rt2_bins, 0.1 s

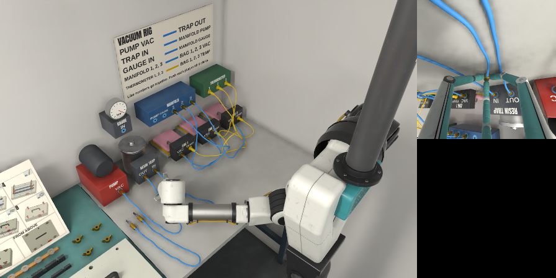R 641 -64 15, 60 -38 -70, 76 54 35, 12, tips 0 -12 199, 11 8 199, -9 5 200. Base. Camera -149 555 1101, 51 -57 -64, -74 -67 0

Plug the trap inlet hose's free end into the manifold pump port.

0 128 128 129 128 128 136 255 128 128 128 128 128 128 128 128 128 128 128 128
